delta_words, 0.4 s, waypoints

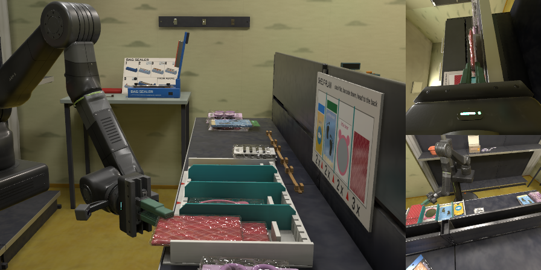R -65 317 742, 68 -1 -73, 0 100 0, 8. Base. Camera 342, 0 22 98, 100 0 0

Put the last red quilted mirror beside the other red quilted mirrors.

R left 1 down 6 tipaway 0 close 3 B500500500
